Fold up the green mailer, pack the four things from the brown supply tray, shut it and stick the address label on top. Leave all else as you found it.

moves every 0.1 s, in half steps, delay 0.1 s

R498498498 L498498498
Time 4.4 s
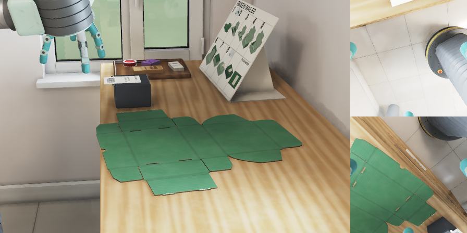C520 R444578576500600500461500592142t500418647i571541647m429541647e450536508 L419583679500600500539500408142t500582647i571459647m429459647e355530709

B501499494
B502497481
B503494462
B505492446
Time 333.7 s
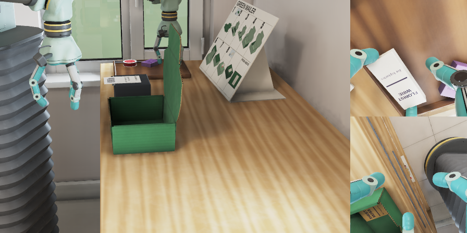C520 R437597559500600500431500573074t500455647i539523646m461522647e384526515 L496628777500600500402500480086t500536653i550477647m444473648e426557770

L482454459500518500500
L479458448500522500500
L477464438498528500500
L475470429498532500500
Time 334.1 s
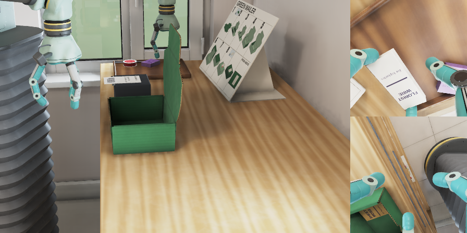C520 R437597559500600500431500573074t500455647i539523646m461522647e384526515 L494621770500600500400500490086t500536653i550477647m444473648e423554773

L474474421498536500500
L473476416500536500500
L471476418500536500500
L473476420500536500500
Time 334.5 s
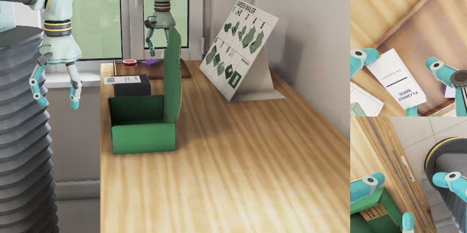C520 R437597559500600500431500573074t500455647i539523646m461522647e384526515 L490617758500600499401500510086t500536653i550477647m444473648e421552775

L473476420500538500500
L475476419500538500500
L475476417500538500500
L476476415498536500500
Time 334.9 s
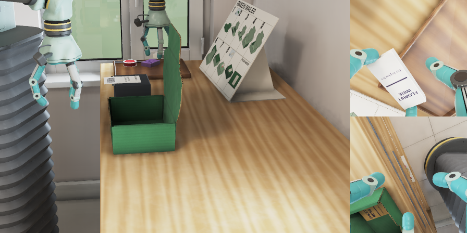C520 R437597559500600500431500573074t500455647i539523646m461522647e384526515 L485614745500600500405500531086t500536653i550477647m444473648e421552775

L476476415498536500500
L474478414500536500500
L471480416500536500500
L471486416500534500500
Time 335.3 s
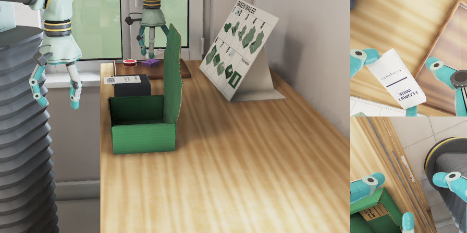C520 R437597559500600500431500573074t500455647i539523646m461522647e384526515 L482610731500600500414501550086t500536653i550477647m444473648e424552773

L474490414500532502500
L478494415500530502500
L480496414500530500500e545502463
L480498414500530500500
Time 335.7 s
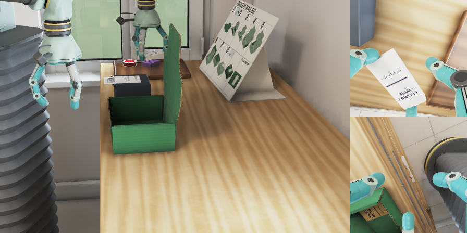C520 R437597559500600500431500573074t500455647i539523646m461522647e384526515 L478609717500600500425500566086t500536653i550477647m444473648e430552768

L478500413498530500500
L477500411498530500500
L477498409498530500500
L479498409500530500500
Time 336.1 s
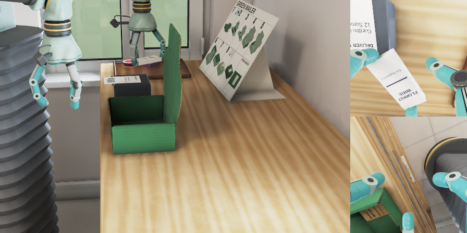C520 R437597559500600500431500573074t500455647i539523646m461522647e384526515 L475609702500600499437500578086t500536653i550477647m444473648e437553762

L479498411500530500500
L476496413500530500500
L474494414500530500500
L478494415500528500500
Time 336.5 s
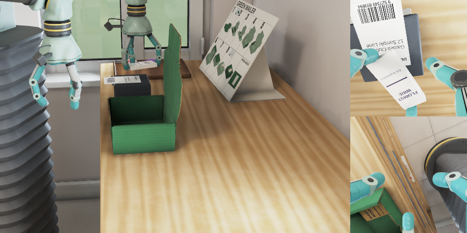C520 R437597559500600500431500573074t500455647i539523646m461522647e384526515 L471609687500600500452500588086t500536653i550477647m444473648e445554753

L486496417500524500500
L491496418498520500500
L498494418498516500500
L502494416498512500500
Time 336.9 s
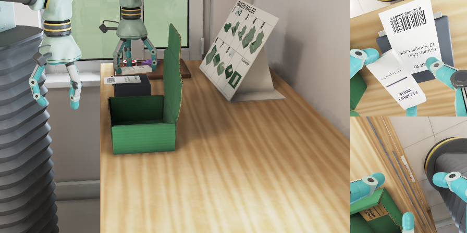C520 R437597559500600500431500573074t500455647i539523646m461522647e384526515 L469609673500600500466500594086t500536653i550477647m444473648e452555742

L506496415500508500500
L507498413500508500500
L509498412500508498500
L511496412498508498500
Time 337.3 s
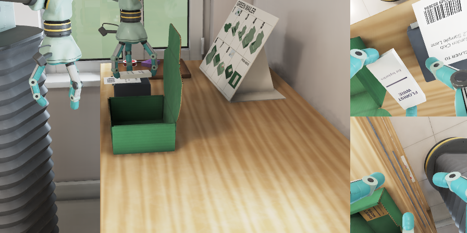C520 R437597559500600500431500573074t500455647i539523646m461522647e384526515 L470609659499600500471500596086t500536653i550477647m444473648e458555728

L513494413498508498500
L511494412498508500500
L510494410500508500500
L509496412500508500500
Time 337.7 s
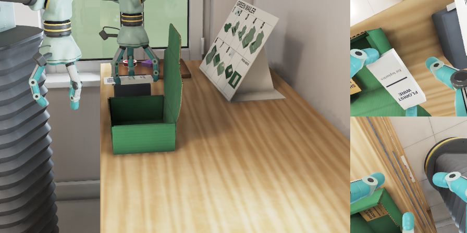C520 R437597559500600500431500573074t500455647i539523646m461522647e384526515 L472608644500600499476501597086t500536653i550477647m444473648e462555714

L509496414500508500500
L508496416498508500500
L506496415498508498500
L506498415498508498500
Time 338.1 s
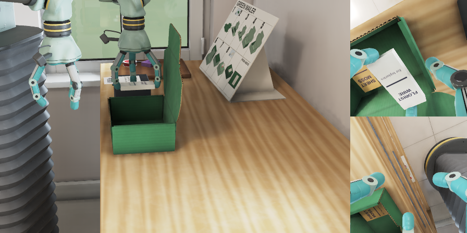C520 R437597559500600500431500573074t500455647i539523646m461522647e384526515 L474608629499600500481500598086t500536653i550477647m444473648e464554699

L508500416
L511502421500506500500
L512504427
L512508437498504500500
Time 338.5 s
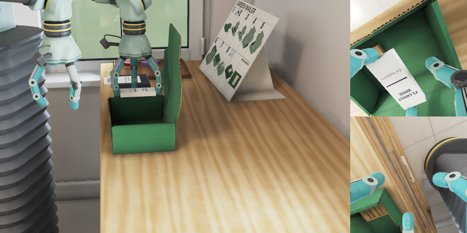C520 R437597559500600500431500573074t500455647i539523646m461522647e384526515 L475608615500600500484500599086t500536653i550477647m444473648e463553684

L510514445
L511520451
L510526455
L507534467
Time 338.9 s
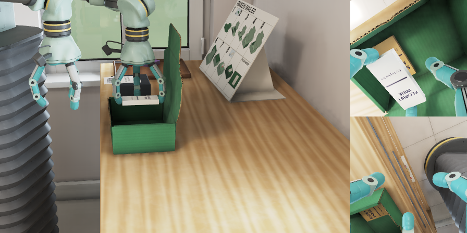C520 R437597559500600500431500573074t500455647i539523646m461522647e384526515 L477611604500600499486501599086t500536653i550477647m444473648e461554673

L504540480
L502546492
L500548500
L500548502
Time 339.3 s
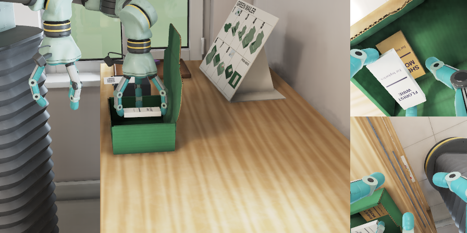C520 R437597559500600500431500573074t500455647i539523646m461522647e384526515 L479617599500600499486501599086t500536653i550477647m444473648e459558668

L500544502
L498534502
L497522503
L497510503
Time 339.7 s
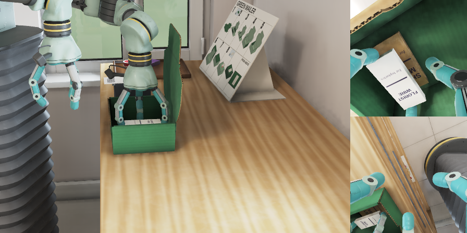C520 R437597559500600500431500572074t500455647i539523646m461522647e384526515 L479626599500600499486501599086t500536653i550477647m444473648e458563667

hold
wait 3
L497498503
L499498506
hold
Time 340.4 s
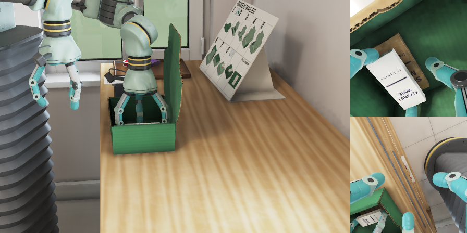C520 R437597559500600500431500573074t500455647i539523646m461522647e384526515 L479627599500600499486501599086t500536653i550477647m444473648e457564667

hold
hold
L497500503
L497502503
L497508503
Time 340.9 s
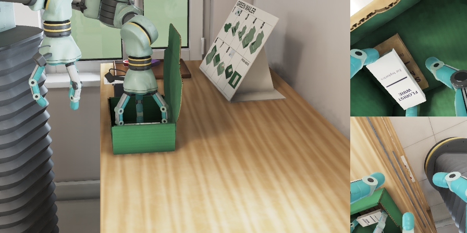C520 R437597559500600500431500573074t500455647i539523646m461522647e384526515 L479627600500600499486501599086t500536653i550477647m444473648e457564668

L500510502
L500512502
L498512502
L498512502
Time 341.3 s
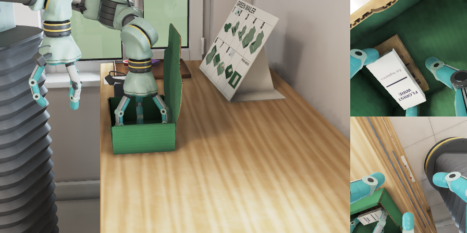C520 R437597559500600500431500573074t500455647i539523646m461522647e384526515 L479629600500600499486501599086t500536653i550477647m444473648e457565668

L498512502
L498508502
L498506502
hold
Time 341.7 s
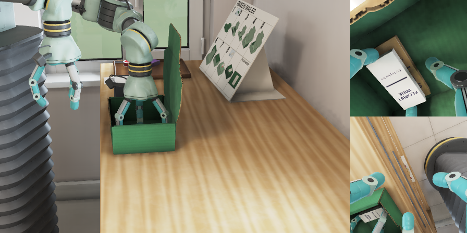C520 R437597559500600500431500573074t500455647i539523646m461522647e384526515 L479632600500600499486501599086t500536653i550477647m444473648e457567667

hold
L498500502502500500500i493501500m508502501
Li498500500m503501500
Lt500501500i501500500m499500500
Lt500503499i502498500m498498500
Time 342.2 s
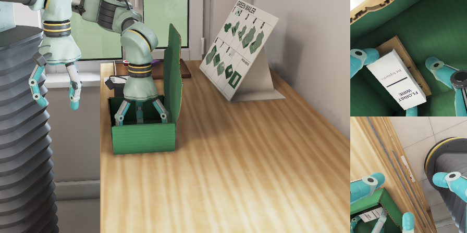C520 R437597559500600500431500573074t500455647i539523646m461522647e384526515 L479632599500600499486501599086t500536653i550478647m443474647e456567667

L497500503t500504499i503498500m497497500
Lt500505499i504497500m497497500
Lt500510496i511490500m490491500
Lt500520495i520483499m489489500
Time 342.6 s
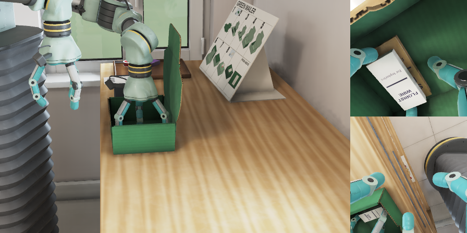C520 R437597559500600500431500573074t500455647i539523646m461522647e384526515 L479632599500600500486500599093t500540652i552477646m440471647e456567666

Lt500529495i523481497
Lt500521497i512489499m497495499
Li505496499m497497498
Lt500502500i504499499m494497498
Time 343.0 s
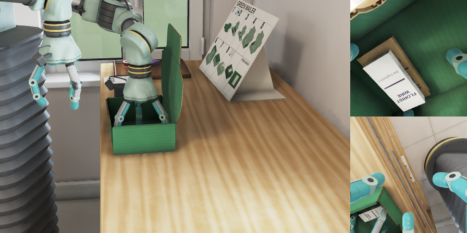C520 R437597559500600500431500573074t500455647i539523646m461522647e384526515 L479632599500600500486500599134t500567647i569459647m433461649e456567666

Lt500499500i505499498m493497497
Lm493497497
Li506500498m492497496
Lm491497496
Li507500497m490497496
